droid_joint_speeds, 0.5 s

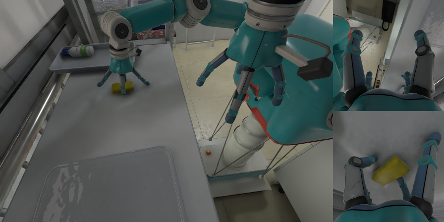R joints 115 17 -111 31 132 -81 -61, 639 -71 932, 11 4 -99, -5 100 4, 64, tips 0 -39 123, 91 0 113, 0 38 123, -91 0 113. L joints 153 67 -112 104 -39 91 115, 361 198 1115, -1 -1 -100, 50 86 -1, 126, tips 0 73 123, 73 0 123, 0 -73 123, -73 0 123. Torso joints 311. Camera 523 410 1328, -6 -64 -77, -99 12 -2

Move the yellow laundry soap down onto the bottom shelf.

[0.01, 0.01, 0.01, 0.00, 0.00, -0.01, 0.00, 0.57, 0.000, 0.010, 0.000, 0.005, 0.000, -0.004, 0.000, -0.011, 0.000, -0.005, 0.000, -0.004, 0.00, 0.00, 0.00, 0.00, 0.00, 0.00, 0.00, 0.00, 0.000, 0.000, 0.000, 0.000, 0.000, 0.000, 0.000, 0.000, 0.000, 0.000, 0.000, 0.000, 0.000]
